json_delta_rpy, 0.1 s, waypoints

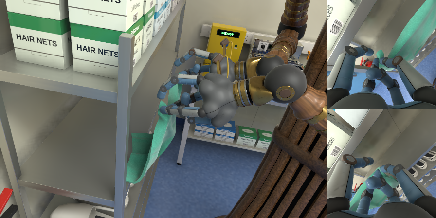R 301 -396 1196, 54 -77 -34, -20 28 -94, 0, tips 0 -45 179, 9 0 177, 0 -26 113, -10 0 179. L 473 -233 1202, 46 -71 -53, -84 -54 0, 0, tips 0 5 176, 44 0 179, 9 -10 183, 26 0 114. Camera 857 203 1571, -54 -65 -54, -81 57 12

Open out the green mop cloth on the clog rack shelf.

{"right": {"position": {"x": -0.2, "y": -0.2, "z": 13.0}, "rotation": {"roll": 0.3, "pitch": 0.4, "yaw": 0.4}, "thumb": {"thumb_x": 0.0, "thumb_y": -0.1, "thumb_z": 0.0}, "index": {"index_x": -5.4, "index_y": 0.1, "index_z": -3.4}, "middle": {"middle_x": 0.0, "middle_y": 0.2, "middle_z": 0.6}, "ring": {"ring_x": 5.1, "ring_y": -0.1, "ring_z": -2.7}}, "left": {"position": {"x": -0.4, "y": -0.5, "z": 13.1}, "rotation": {"roll": 0.0, "pitch": 0.0, "yaw": -0.9}, "thumb": {"thumb_x": 0.0, "thumb_y": -2.8, "thumb_z": -1.5}, "index": {"index_x": -0.3, "index_y": 0.0, "index_z": 0.0}, "middle": {"middle_x": -2.4, "middle_y": 6.4, "middle_z": -3.2}, "ring": {"ring_x": -0.1, "ring_y": 0.0, "ring_z": 0.0}}}
